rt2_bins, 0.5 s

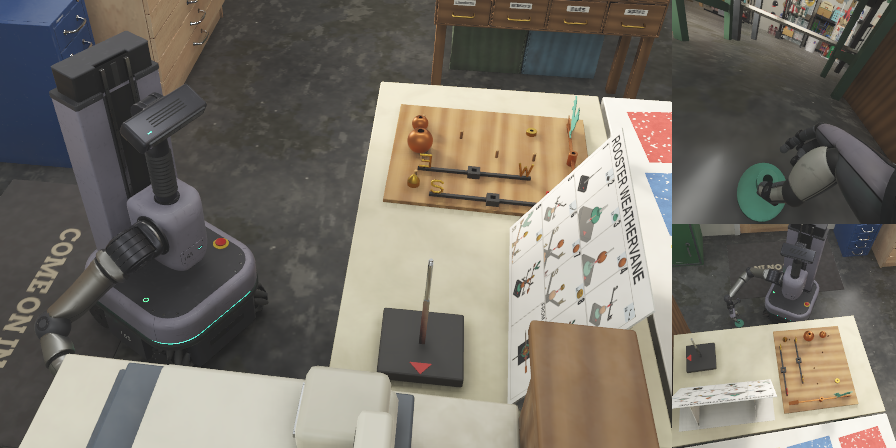R 335 -360 76, -13 45 -88, 96 26 0, 29, tips 12 10 104, 13 68 105, 5 36 63, -8 34 56. Base. Camera 1358 -885 1799, -46 57 -67, 78 62 -1

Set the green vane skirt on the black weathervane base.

0 128 128 116 128 128 128 161 128 128 128 128 128 128 128 128 128 128 128 128 128 128 128
